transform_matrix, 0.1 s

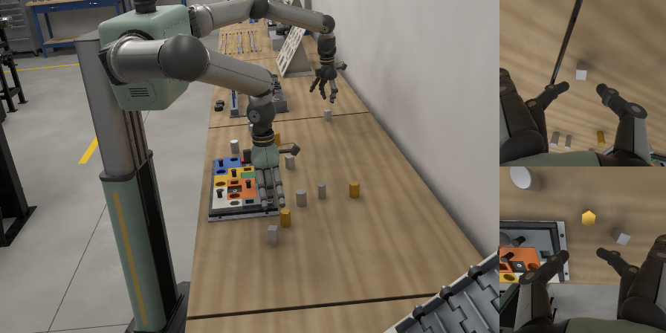R 428 -237 112, -1 0 -100, 33 -94 0, 43, tips 0 -31 145, 23 103 129, 0 29 147, -23 101 130. L 538 609 106, 0 0 -100, 57 -82 0, 42, tips 0 31 145, 23 -103 129, 0 -29 146, -23 -103 129. Base. Camera 694 -1444 772, -23 88 -42, 97 21 -9
right matrix: 0.944 0.331 -0.007 0.428 0.331 -0.944 0.001 -0.237 -0.006 -0.003 -1.000 0.112; gripper: 0.043; thumb: 0.000 -0.031 0.145; index: 0.023 0.103 0.129; middle: 0.000 0.029 0.147; ring: -0.023 0.101 0.130
left matrix: 0.822 0.570 -0.003 0.538 0.570 -0.822 -0.001 0.609 -0.004 -0.001 -1.000 0.106; gripper: 0.042; thumb: 0.000 0.031 0.145; index: 0.023 -0.103 0.129; middle: 0.000 -0.029 0.146; ring: -0.023 -0.103 0.129
base: 0.000 0.000 0.000

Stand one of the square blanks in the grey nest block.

right matrix: 0.982 0.188 -0.007 0.439 0.188 -0.982 0.001 -0.281 -0.007 -0.002 -1.000 0.113; index: 0.023 0.102 0.130; middle: 0.000 0.030 0.147; ring: -0.023 0.103 0.130
left matrix: 0.822 0.570 -0.004 0.537 0.570 -0.822 -0.001 0.609 -0.004 -0.001 -1.000 0.105; thumb: 0.000 0.031 0.144; middle: 0.000 -0.030 0.146
